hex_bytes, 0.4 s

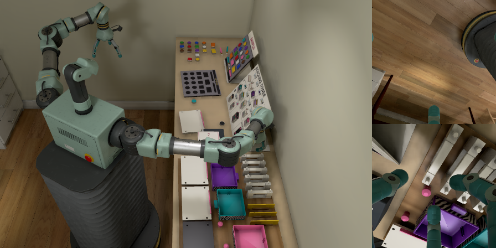R 351 1251 998, -1 100 9, 1 9 -100, 51, tips 0 -43 147, 25 15 147, -25 15 147. L -414 1083 1533, 0 100 0, 88 0 -48, 142, tips 0 82 147, 71 -41 147, -71 -41 147. Base. Camera 1391, 2 74 67, 100 -2 0

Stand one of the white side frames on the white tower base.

8B982F9BA7F37FC7EECB180088D7D47647A57C08967A57C0800800800800800800000800800800800800800800800800800800800
